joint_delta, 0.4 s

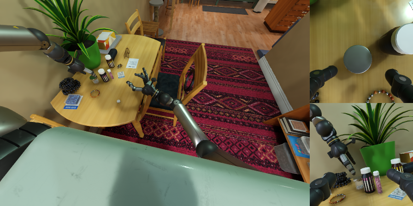R joints 21 -2 -37 74 -34 23 110, 537 243 138, 26 91 31, 96 -23 -15, 69, tips 0 -44 145, 23 103 129, 0 43 147, -23 103 129. L joints -36 116 5 90 -36 16 -162, 551 575 97, 34 -3 -94, -9 -100 0, 65, tips 0 42 145, 23 -103 129, 0 -41 147, -23 -103 129. Torso joints 630. Camera 120 17 606, 50 11 -86, 21 -98 0

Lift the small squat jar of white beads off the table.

R500500500500500500500501t500499500i500500500m500501500r500500500 L428512526467540505508499t500499500i500500500m500499500r500500500
